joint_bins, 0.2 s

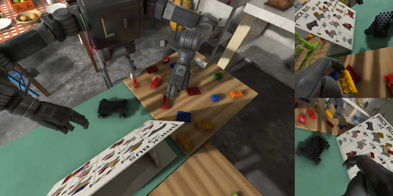R joints 90 68 -68 92 108 -74 -34, 510 -329 112, 0 0 -100, 54 84 0, 83, tips 15 -2 124, 24 96 126, 6 96 125, -10 40 66, -21 39 60. L joints 84 42 -65 105 76 -71 13, 520 102 76, 0 0 -100, -68 74 0, 57, tips 16 -11 125, 23 -83 125, 6 -83 126, -10 -43 56, -22 -42 51. Torso joints 205. Base. Camera 814 -164 592, -49 23 -84, 43 90 -1

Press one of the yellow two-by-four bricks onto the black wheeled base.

128 128 128 128 128 128 128 223 128 128 128 128 128 128 128 128 128 128 128 128 128 128 128 131 103 121 135 103 117 175 111 128 130 130 128 126 129 128 126 129 128 128 128 128 128 128 128 128 128 128
